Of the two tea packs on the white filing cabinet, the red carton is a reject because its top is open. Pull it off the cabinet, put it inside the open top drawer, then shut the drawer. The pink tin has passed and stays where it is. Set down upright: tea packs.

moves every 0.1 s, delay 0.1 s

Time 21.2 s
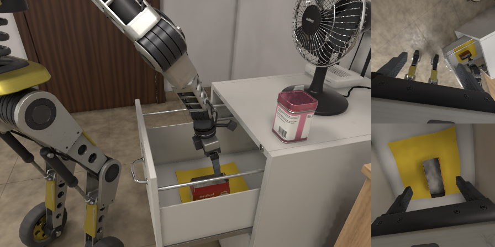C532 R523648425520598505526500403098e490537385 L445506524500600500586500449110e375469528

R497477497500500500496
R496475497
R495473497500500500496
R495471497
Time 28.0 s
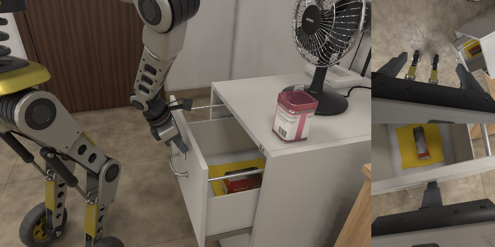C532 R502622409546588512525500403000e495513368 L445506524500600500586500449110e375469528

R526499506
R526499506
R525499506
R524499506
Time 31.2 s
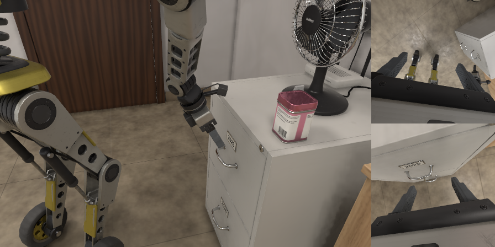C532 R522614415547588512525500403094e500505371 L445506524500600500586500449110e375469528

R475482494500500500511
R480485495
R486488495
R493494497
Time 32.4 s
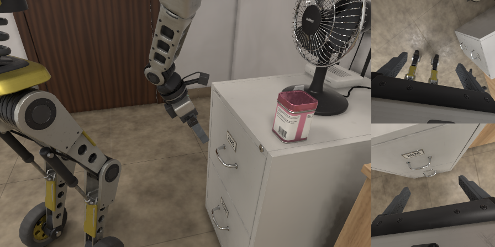C532 R511605411547588512525500403110e502495371 L445506524500600500586500449110e375469528

hold
hold
hold
hold
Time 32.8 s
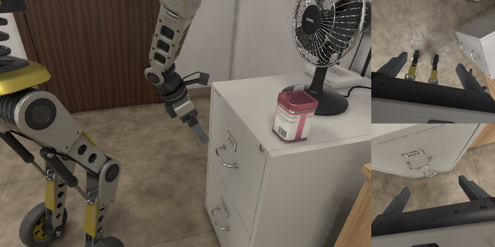C532 R511605411547588512525500403110e502495371 L445506524500600500586500449110e375469528

done
